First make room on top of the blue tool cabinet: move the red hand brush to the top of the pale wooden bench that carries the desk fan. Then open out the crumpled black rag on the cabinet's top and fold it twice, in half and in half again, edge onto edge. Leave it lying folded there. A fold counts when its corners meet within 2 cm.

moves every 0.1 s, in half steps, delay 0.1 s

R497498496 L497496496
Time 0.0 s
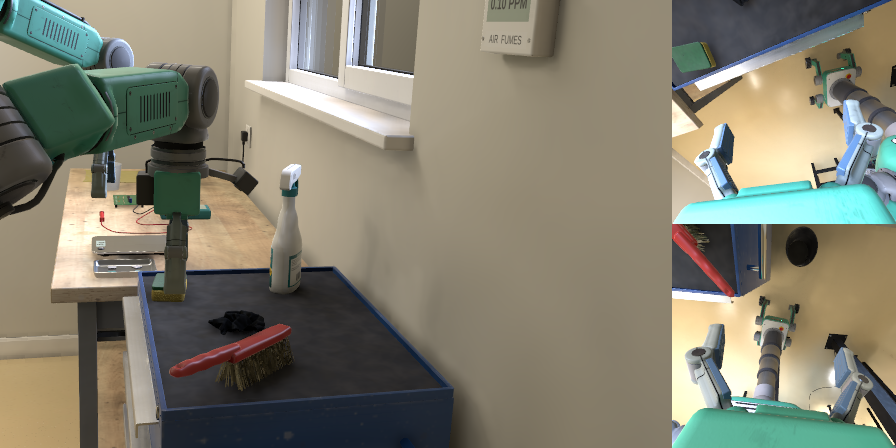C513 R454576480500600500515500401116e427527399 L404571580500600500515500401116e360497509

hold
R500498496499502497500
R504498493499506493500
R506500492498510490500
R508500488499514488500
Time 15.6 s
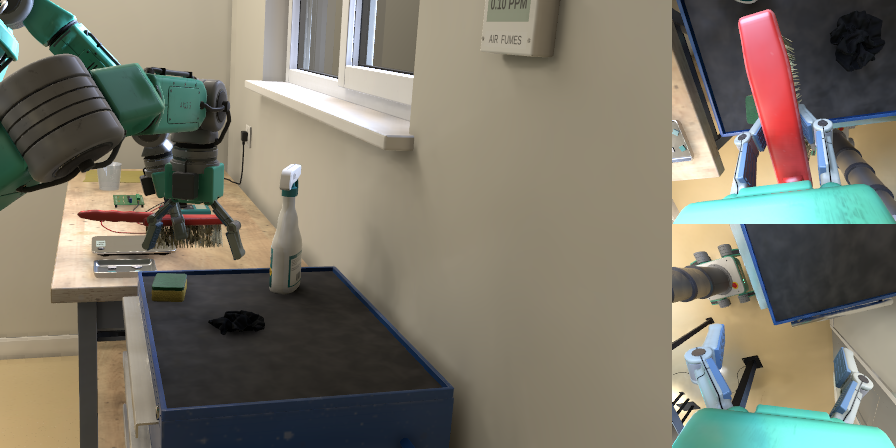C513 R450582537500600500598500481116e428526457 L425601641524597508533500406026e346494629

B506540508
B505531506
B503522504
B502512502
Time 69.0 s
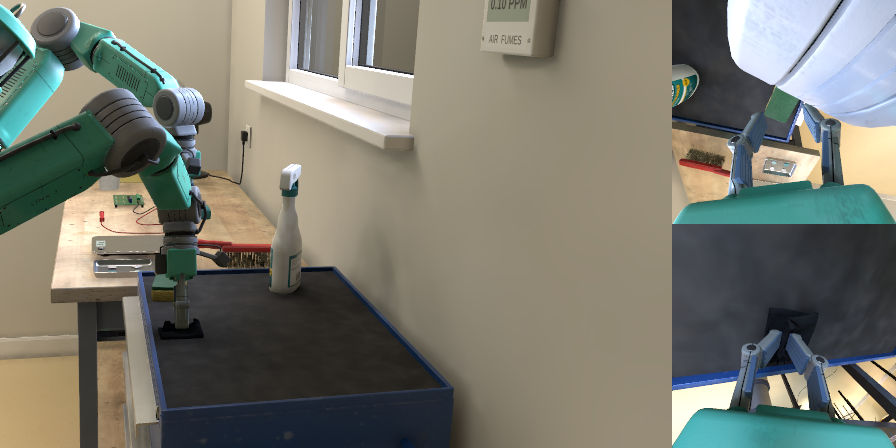C513 R435634594509594467525466409023e421541538 L426594632500600500427500431046e356512672

hold
hold
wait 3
R498496503504500501500
R497492508508500503500
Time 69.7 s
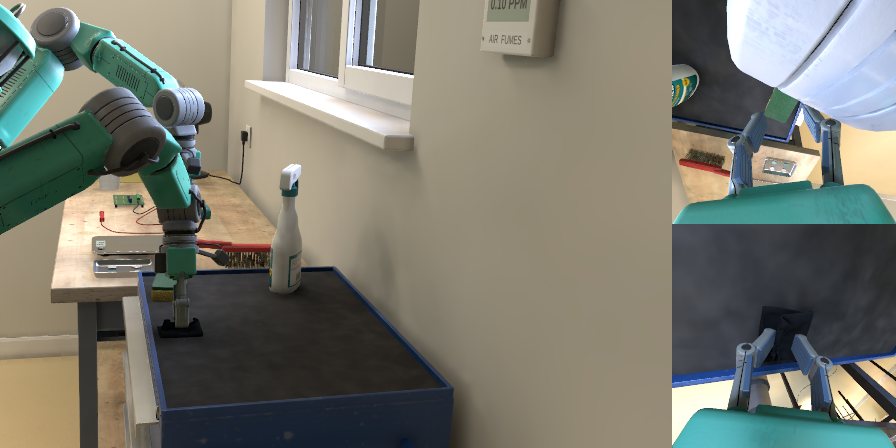C513 R435634594509594467525466409023e421540538 L426594632500600500427500431046e356512672

R496482509514500505500
R494472508521500505492
R498462496527502506500
R504456481529504508484
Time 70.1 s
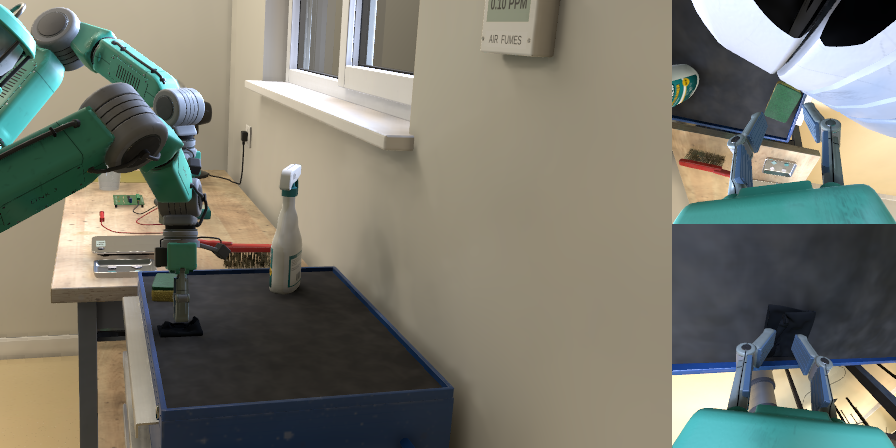C513 R434630597506598479526479406023e423536530 L426594632500600500427500431046e356512672

R510458464526504508500e530476417
R513466456520506506485e528484417
R511476459515506503500
R506486470509504501500
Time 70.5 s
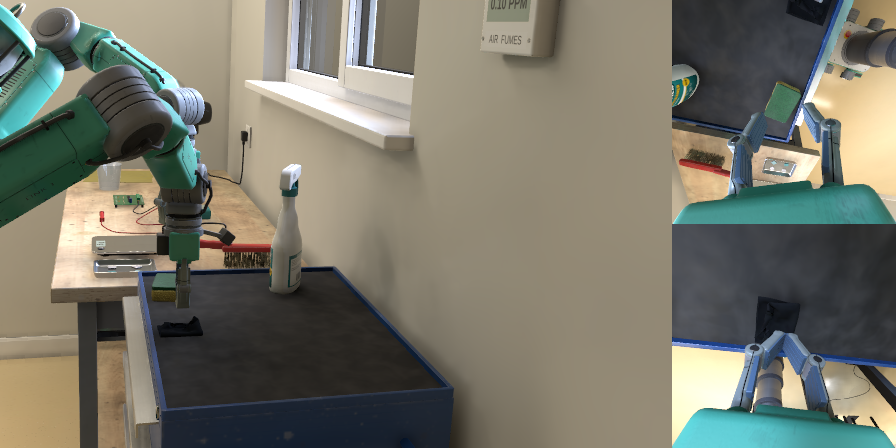C513 R437622589501600497523497403000e428530513 L426594632500600500427500431046e356512672

R501492484
hold
hold
hold
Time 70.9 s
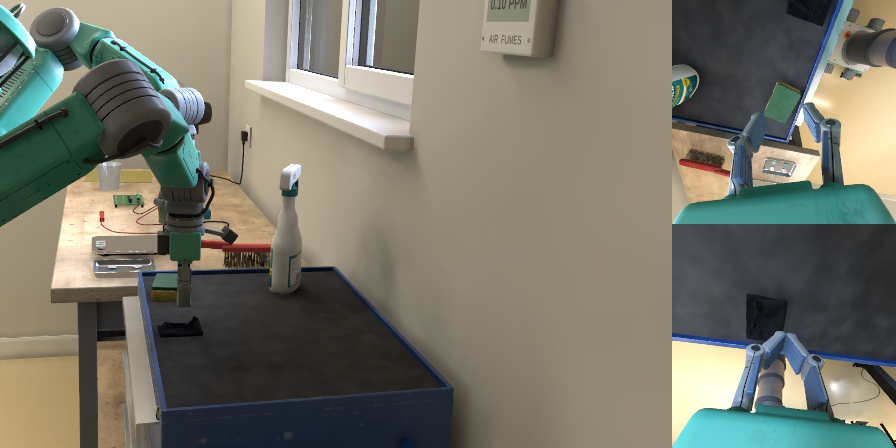C513 R438621587500600500521500402000e428529511 L426594632500600500427500431046e356512673

R500506500502500501500
R502516504503500502500
R506528509504498501500
R507538512504498501500
